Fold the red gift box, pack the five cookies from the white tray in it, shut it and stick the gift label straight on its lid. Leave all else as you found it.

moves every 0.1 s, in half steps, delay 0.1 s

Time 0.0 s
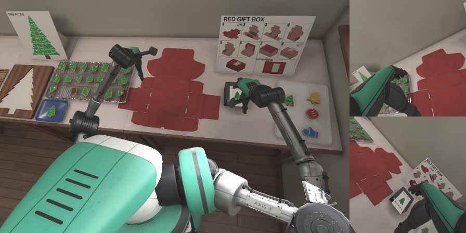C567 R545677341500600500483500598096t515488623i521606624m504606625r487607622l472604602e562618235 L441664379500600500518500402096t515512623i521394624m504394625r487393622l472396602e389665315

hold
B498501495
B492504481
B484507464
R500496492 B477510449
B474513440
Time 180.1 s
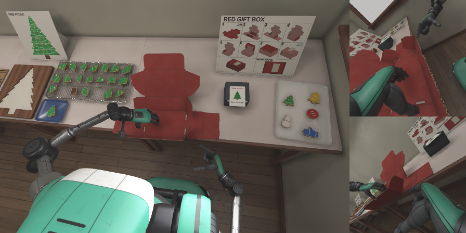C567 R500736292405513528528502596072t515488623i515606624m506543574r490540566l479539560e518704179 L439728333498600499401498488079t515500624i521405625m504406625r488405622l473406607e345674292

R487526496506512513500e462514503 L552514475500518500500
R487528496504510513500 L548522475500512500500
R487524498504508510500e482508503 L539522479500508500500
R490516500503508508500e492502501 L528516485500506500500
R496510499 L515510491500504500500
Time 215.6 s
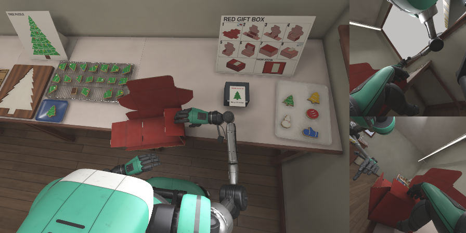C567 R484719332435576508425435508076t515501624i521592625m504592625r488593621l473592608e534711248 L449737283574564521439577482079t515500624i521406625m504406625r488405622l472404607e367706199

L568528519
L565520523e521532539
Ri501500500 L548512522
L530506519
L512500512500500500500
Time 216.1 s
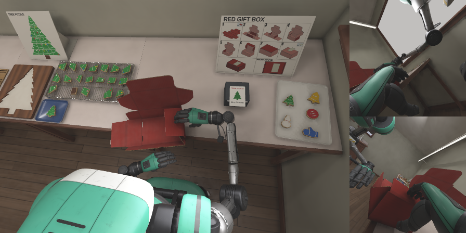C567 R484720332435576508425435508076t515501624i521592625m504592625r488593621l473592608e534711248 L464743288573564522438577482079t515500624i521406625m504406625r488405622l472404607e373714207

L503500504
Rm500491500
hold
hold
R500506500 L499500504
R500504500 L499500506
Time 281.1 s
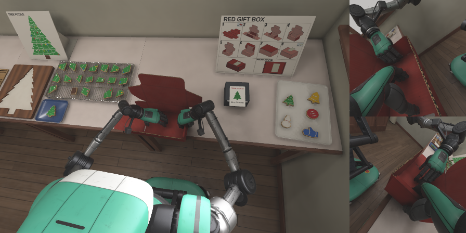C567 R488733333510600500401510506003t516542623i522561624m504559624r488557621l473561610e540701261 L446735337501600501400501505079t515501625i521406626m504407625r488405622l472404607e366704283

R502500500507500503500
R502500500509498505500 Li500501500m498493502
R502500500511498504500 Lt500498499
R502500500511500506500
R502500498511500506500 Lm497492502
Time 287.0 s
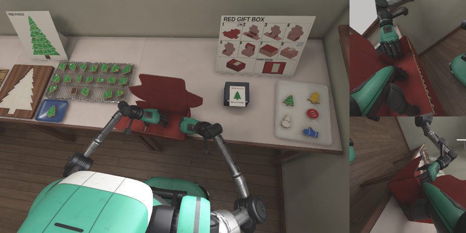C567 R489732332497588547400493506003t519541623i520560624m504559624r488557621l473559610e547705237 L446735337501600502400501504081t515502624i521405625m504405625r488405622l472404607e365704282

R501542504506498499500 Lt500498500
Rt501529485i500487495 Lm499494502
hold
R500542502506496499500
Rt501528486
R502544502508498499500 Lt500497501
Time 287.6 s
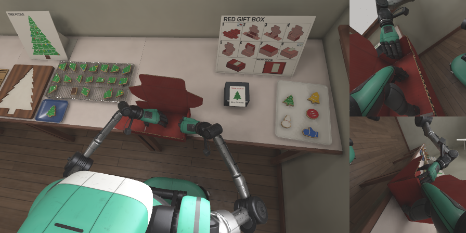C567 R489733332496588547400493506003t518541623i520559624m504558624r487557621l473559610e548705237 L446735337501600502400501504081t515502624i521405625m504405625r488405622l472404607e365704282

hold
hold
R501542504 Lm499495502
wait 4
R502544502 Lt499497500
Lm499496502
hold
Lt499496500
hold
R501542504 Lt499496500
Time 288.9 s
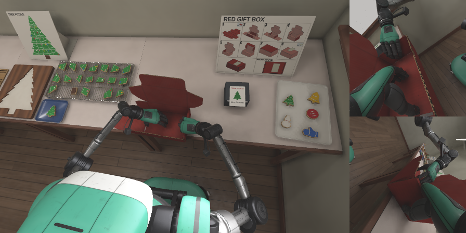C567 R489732332497588547400493507003t518541624i520559624m504559624r487557621l473559610e548705237 L446735337501600502400501504081t515501624i521405625m504405625r488405622l472404607e365704282

hold
Lm499497502
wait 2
R501536504504496497500 L499524504
R501532504502496498500 L501518504
R503526504500496500500 L500514502
R503522504498496502500 L500510498497496507500t500501500m499497502
R503520504500492502500 L499512494497494507500t501503500
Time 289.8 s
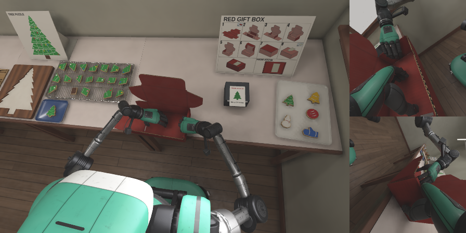C567 R489733332496589545400493505003t518541623i520560624m504559624r487557621l473559610e548705238 L446734336500600501400500504077t514498624i521405625m504405626r488405622l472404607e365704282

R503520504502490500500 L498512490499492506500m500498501
R503520504502490500500 L498512488499492506500
R501520504500490502500 L500512486497492505500
R501520504500490502500 L500512488497492505500m502499500
R502520502500490502500 L500512490m502499500
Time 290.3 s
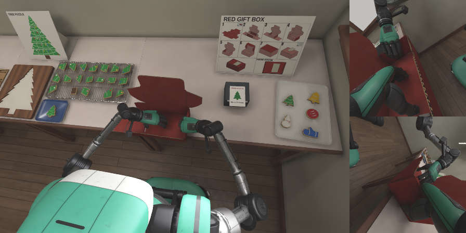C567 R488733332494589545400494499003t518541623i520560624m504558624r487557621l473559610e548704239 L446734334499600501400499497080t515500624i521405625m502404626r488405622l472404607e363705280

L499512494499498504500m503500500
L500512498m502500500
hold
Lm502501500
Rt500521491i500491497m500496498r501498500
R502516502t500507497i500497499m500499499r500499500 L500506500
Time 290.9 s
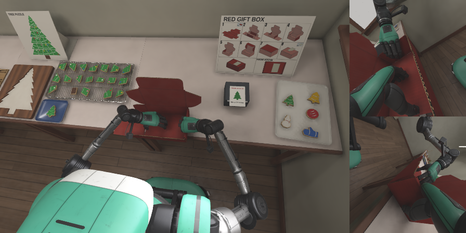C567 R488733333492589544400493496003t518541623i520560624m504558624r487557621l473559610e548704240 L446735333499600501400499494081t515501624i521405625m504404625r488405622l472404607e363705279

R502510502t500499500i500501500m500501500r500501500l500501500 L500500500m502502501
R502500502498500500500t500499500i500501500m500501500l500502500 L500492500
R504488501494502501500t500499500i500502500m500502500r500502500l500503500 L498482500498500502500
R502468500486506500500t500498500i500502500m500502500r500502500l500503500 L486472502497498496500m499501500
R498450500477510498500t499493500i500506500m500505500r500506500l500507500 L472470501499498492500m499500499
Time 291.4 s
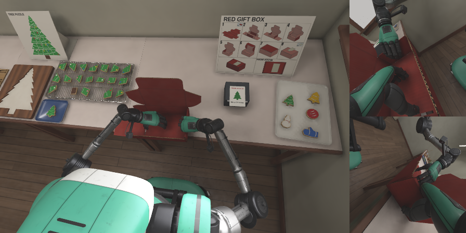C567 R489731333492591541400493497009t518538624i520562625m504561624r487559621l473562610e548703243 L445732333498600500400498494080t515501624i521405625m506406626r488405622l472404607e362705280

R491436497473512497500t498484500i500512501m500511501r500510500l500512500 L451474500498498490500m499500499
R489432496473512497500t498481501i501517501m500516501r500514500l499514500 L438480503498496488500
R489436498473512497500t498480500i501519500m500518500r500516500l500517500 L436482507498498486500
R484446501473512497500t499483500i501516500m500516500r500514501l500515500 L441484508497500484500
R466470504477510498500i500509500m500509500r500512500 L443484512495502485500
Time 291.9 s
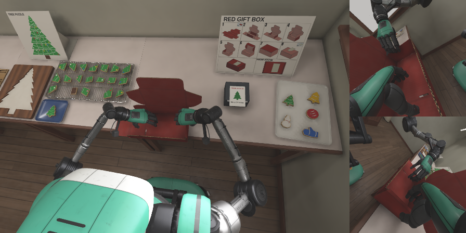C567 R487714331498598519400497509052t516516624i521583625m504581625r487577622l472582610e547698256 L432725334509600499401509492080t515501624i521405625m504406625r488405622l472404607e351702274

R450492507484508499500i500502500m500503500l500504499 L443484512495502485500
R437502509486508500500i500497500 L444486516495502485500
R435508509486506500500l500502499 L445488520495502485500
R448524507490504500500l499503499 L445490524495502485500
R467544506494502501500l499502499 L446494526495502485500
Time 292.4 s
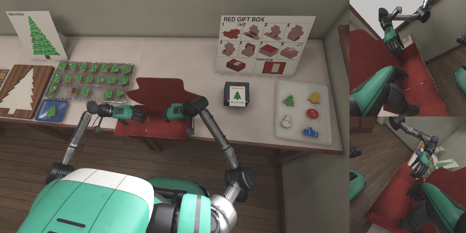C567 R473713333500600504401499516064t515507624i521586625m504586625r487587622l473586610e537698266 L417721338524597495403524493080t515501624i521405625m504406625r488405622l472404607e346700270

R484560503496502503500l499502499 L446498528495500483500
R492568501496500503500 L449502531495498481500
R496568501l500503499 L451508535495498481500
R498562498l500503499 L454508537493498481500
R500548498 L465506531493498485500
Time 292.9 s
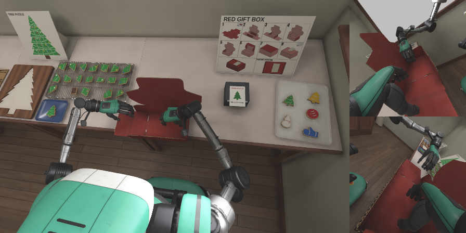C567 R469728334499600500401499517064t515507624i521586625m504586625r487587622l474585610e535702264 L405721345539592491408538492080t515501624i521405625m504406625r488405622l472404607e346700271

R502532500 L477504520496500490500
R502516500 L490502510
hold
hold
hold
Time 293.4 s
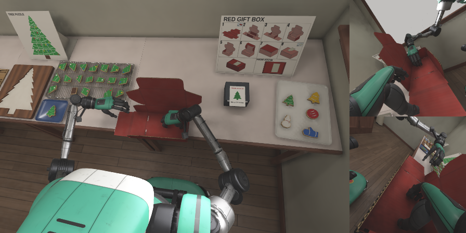C567 R469735333499600501401499517064t515507624i521586625m504586625r487587622l474585610e535704262 L400722350546588488411545490080t515501624i521405625m504406625r488405622l472404607e349699275

hold
hold
L500502502
Rt499500500
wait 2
R502506500
R502512500
R502518500
R502522500
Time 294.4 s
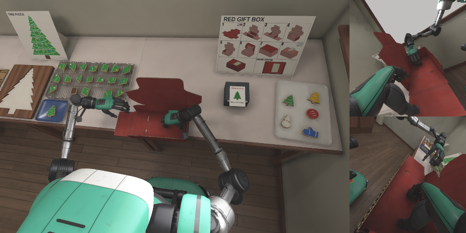C567 R469735333499600501402499517064t515507624i521586625m504586625r487587622l474585610e534704262 L400722350546588489411545490080t515501624i521405625m504406625r488405622l472404607e349699275

R502524500t499501501
hold
Ri500501500m500501501
R504526499
Rt499502500
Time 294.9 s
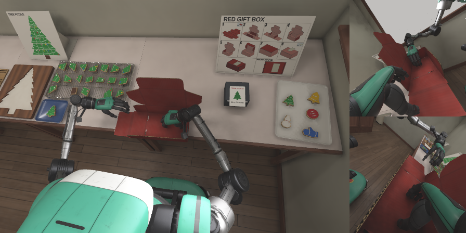C567 R469735334500600501402500517064t515507624i521586625m504586625r487587622l474585610e534704262 L400722350546588489411545490080t515501624i521405625m504406625r488405622l472404607e349699275

Rm500502500
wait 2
Ri500501500m500502501 L502500512498498498500t500497500i500503500m500503500r500502500l500502501
L503498520497496494500t500491500i500509500m500509500r500507500l500507502
Rt498502500i500501500 L506496532496494489500t500488500i500512500m500512500r500511500l500511502
L507496539496492487500t500488500i500512500m500512500r500511500l500511501
L511498541493490485500t500489500i500512500m499512500r500511500l500512500
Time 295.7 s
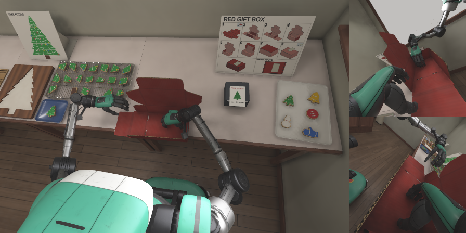C567 R469735334500600501402499517064t515507624i521586625m504586625r487587622l474585610e534704262 L401721355553584488415551485056t515489624i521417625m505418625r488415622l473416609e352699279

Rt498503501 L515502540494490487500t500490500i500512500m499512500r500512500l500512500
R502526498m500503501 L521506541497494492500t500491500i500512500m500511500r500512500l500511500
L527508540499498496500t500491500i500505500m500505500r500506499l500505500
L532512531t500497500i500504500m500503500r500506499l500503500
Rt498503500 L534518520t500497500
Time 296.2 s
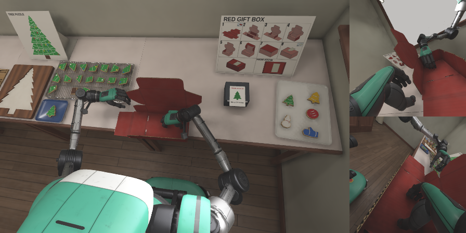C567 R469735334500600501402500518064t515507625i521586625m504586625r487587622l474585610e534704262 L406721364559580488420556480030t515476625i521431625m504431625r488429622l473429609e358698286

Ri500501500 L534524508t500497499i500503499
L532530498t500488497i499507498m500504499
L522524484508500499500t500497500i500501500m500501500
L512516474513502494500t500493499i500503500m500502500
Rl499503499 L504510463519504491500t500505501i500496501m500499500
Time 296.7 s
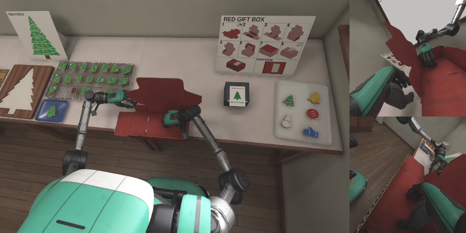C567 R469735334500600501402500518064t515507625i521586625m504586625r487587622l474585610e534704262 L414727362560579492421559483019t515469623i521435625m504434625r488432621l473430609e362702283

Rt498504500m500504501 L505508459521504490500
L509504460523506492500m500499500
Rl498505499 L514502465525506492500i500498501
L517500469527502493500
Rl499503499 L521500470526498497500i501499500
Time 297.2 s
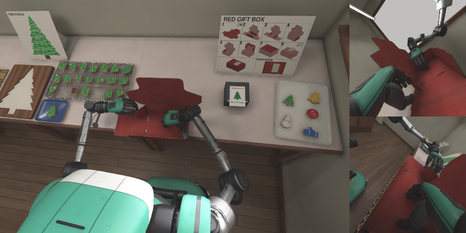C567 R469735334500600501402500518065t515507624i521587625m504586625r487587622l473588610e534704262 L417728352566575507425566500025t515473624i520432626m504433625r488432621l473430609e359709271

Ri500501501l500502499 L524500474526494499500i501500500
Rl500501500 L526502475527492501500e493518448
L527502479521488506500
Rt498504500 L527500483512484512500
Ri500501500m500503501 L530496487506480513500
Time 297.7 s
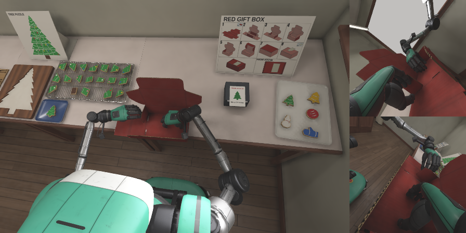C567 R469735333499600501402499518065t515507624i521586626m504587625r487587622l472589609e534704262 L423727346560574529421561506025t515473624i521433626m504433625r488432621l473430609e357713257

L530496489505478515500i500499500
Ri500501499 L529496489503476516500m500499501
L525496492502474514500i500501500
L523498492500474512500m501498501
Ri500499500 L523500492500474512500
